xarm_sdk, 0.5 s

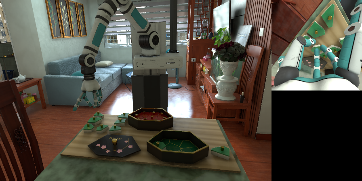R 411 -342 132, 0 1 -100, 32 95 1, 21, tips 0 -18 146, 113 -37 129, 11 14 146, -11 15 146, -113 -37 129. Base. Camera 1360 -49 514, -95 -4 -31, -3 100 -5
arm.set_servo_cartesian([411.5, -342.2, 132.1, 179.4, 0.1, 161.4])
arm.set_gripper_position(111)
arm.move_thumb(0.0, -18.2, 146.1)
arm.move_index(112.7, -36.6, 129.3)
arm.move_middle(11.0, 14.5, 146.2)
arm.move_ring(-10.7, 15.4, 146.4)
arm.move_little(-112.8, -36.6, 129.0)
base.move(0.0, 0.0, 0.0)

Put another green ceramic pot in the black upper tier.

arm.set_servo_cartesian([405.3, -350.8, 132.1, 180.1, 0.0, 161.1])
arm.set_gripper_position(115)
arm.move_thumb(0.0, -18.0, 146.0)
arm.move_index(112.2, -36.6, 129.8)
arm.move_middle(11.1, 14.5, 146.2)
arm.move_ring(-11.0, 16.2, 147.1)
arm.move_little(-112.9, -36.6, 128.9)
base.move(0.0, -0.1, 0.0)
